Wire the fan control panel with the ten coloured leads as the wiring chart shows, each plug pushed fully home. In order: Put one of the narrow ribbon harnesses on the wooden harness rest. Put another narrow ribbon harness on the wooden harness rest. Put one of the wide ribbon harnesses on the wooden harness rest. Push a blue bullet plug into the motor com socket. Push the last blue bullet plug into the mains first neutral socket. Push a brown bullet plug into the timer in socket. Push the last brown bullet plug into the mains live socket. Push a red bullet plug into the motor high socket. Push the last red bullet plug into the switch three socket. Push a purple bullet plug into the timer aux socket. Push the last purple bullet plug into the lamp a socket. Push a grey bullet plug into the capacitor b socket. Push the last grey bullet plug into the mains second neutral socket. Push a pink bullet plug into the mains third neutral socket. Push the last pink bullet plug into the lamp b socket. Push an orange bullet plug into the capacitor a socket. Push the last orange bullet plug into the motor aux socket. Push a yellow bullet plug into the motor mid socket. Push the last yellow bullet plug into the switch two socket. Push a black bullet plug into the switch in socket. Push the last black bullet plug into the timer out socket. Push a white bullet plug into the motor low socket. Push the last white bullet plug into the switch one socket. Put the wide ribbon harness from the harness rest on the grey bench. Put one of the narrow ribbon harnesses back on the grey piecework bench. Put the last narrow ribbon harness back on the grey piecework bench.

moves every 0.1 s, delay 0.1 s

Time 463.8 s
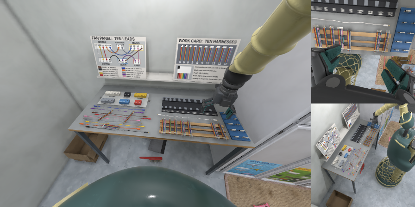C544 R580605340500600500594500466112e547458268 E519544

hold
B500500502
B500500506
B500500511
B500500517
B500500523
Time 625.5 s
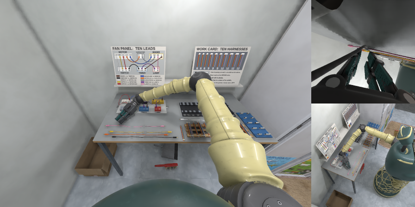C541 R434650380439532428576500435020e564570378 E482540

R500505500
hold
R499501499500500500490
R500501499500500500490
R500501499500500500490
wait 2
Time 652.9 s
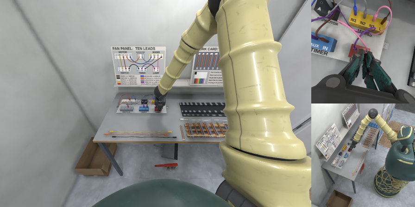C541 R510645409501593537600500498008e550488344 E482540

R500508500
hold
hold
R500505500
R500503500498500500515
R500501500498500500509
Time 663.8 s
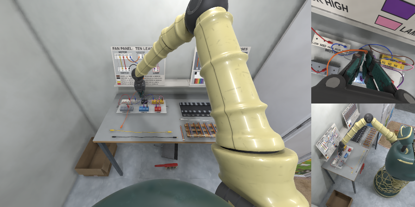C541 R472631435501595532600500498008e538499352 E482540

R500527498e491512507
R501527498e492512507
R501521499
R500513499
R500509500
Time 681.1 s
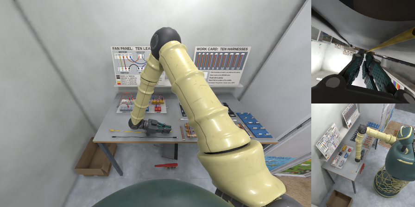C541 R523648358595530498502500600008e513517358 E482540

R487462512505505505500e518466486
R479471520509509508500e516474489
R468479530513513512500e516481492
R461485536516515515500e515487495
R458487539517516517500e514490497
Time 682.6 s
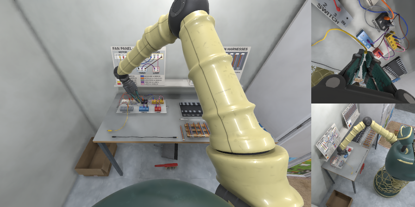C541 R464621411533594500586470541008e524500350 E482540

R453495538519517519500e485500496
R454497536519516518500e481501495
R457500534518516517500e477502494
R464508528515513514500e475505494
R473515521512509511500e477508497
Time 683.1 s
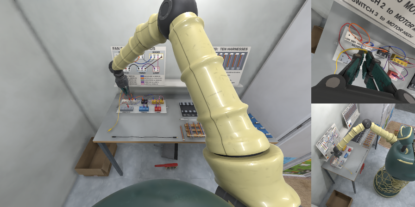C541 R440619431506596525600492505008e513503349 E482540

R484519512508505507500
R493519505
R498515501
R500509500
hold
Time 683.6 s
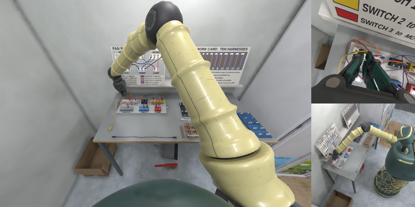C541 R434628436501594534600500498008e508507349 E482540

hold
hold
hold
hold
hold
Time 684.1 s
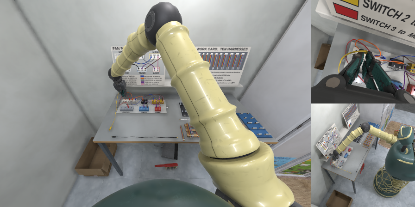C541 R434628436501594534600500498008e507507349 E482540

hold
hold
hold
hold
hold
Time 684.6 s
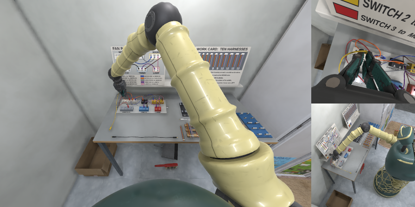C541 R434628436501594534600500498008e507507349 E482540

hold
hold
hold
hold
hold
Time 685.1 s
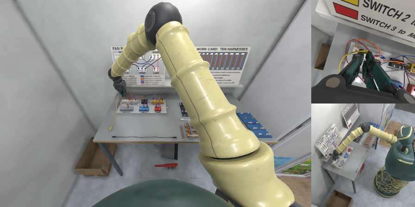C541 R434628436501594534600500498008e507507349 E482540

hold
hold
hold
hold
hold
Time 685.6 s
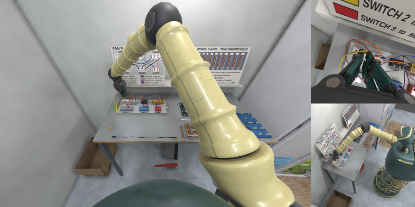C541 R434628436501594534600500498008e507507349 E482540

R500504499
R500510499
R500522500
R499530501500501500500
R499528500
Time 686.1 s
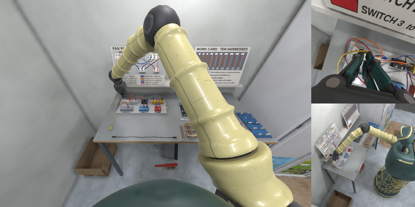C541 R434635436501594534600500498008e504511351 E482540

R500518500e496509503
R500508497e500504502
R500503497
R500501497
R500500497
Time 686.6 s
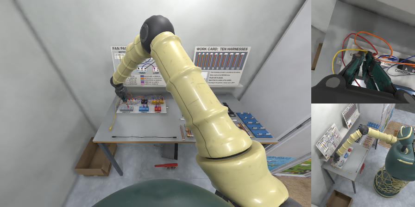C541 R434642435501594534600500497008e503513351 E482540

hold
hold
hold
hold
R500501499
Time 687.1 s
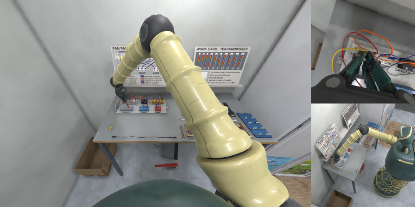C541 R434642435501594534600500497008e503513351 E482540

hold
R500501500
hold
R500501500
R500500500
hold
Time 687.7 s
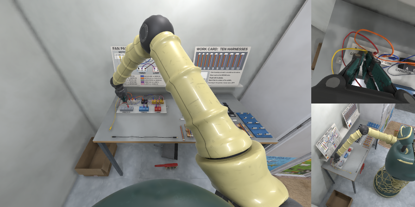C541 R434643435501594534600500497008e503513351 E482540

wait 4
R500499499
hold
R500499501
R500499502
R500500504
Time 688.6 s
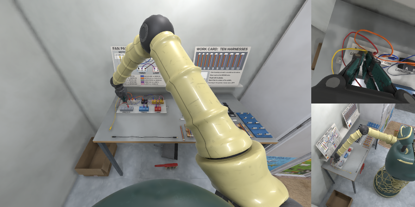C541 R434642435501594534600500497008e503513351 E482540

R500500505
R500500507
R500499509
R500499508
R500500505
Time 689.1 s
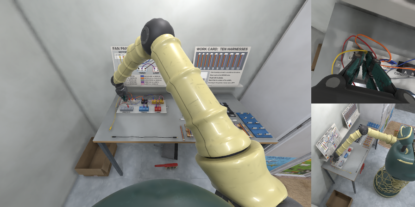C541 R434642438501594534600500497008e503515353 E482540

R500500503
hold
R500499498
R500498496
R500497494
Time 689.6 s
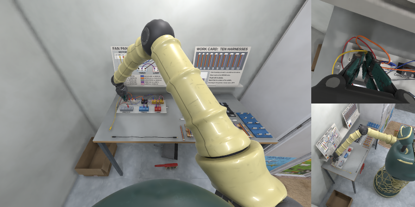C541 R434642439501594534600500497008e503515353 E482540

R500499492
R500500493
R499500495
R499500497
hold
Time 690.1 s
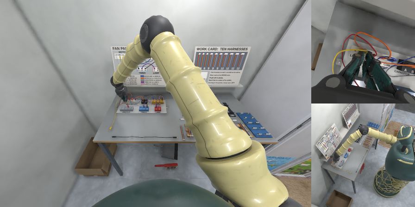C541 R434642436501594534600500497008e503514352 E482540

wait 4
R500501500
R500503500
R500505500
R500507499
R500508500
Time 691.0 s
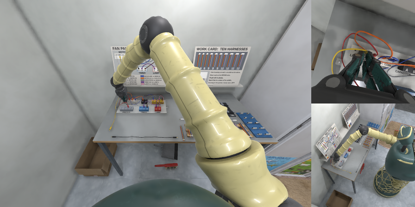C541 R434643436501594534600500497008e502514352 E482540

R500510500
R500510500
R500509500
hold
hold
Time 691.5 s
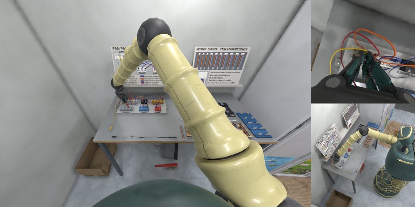C541 R434645436501594535600500497008e500515352 E482540

hold
R500506500
R500504501499500500515
R500503500499500500509
R500502500
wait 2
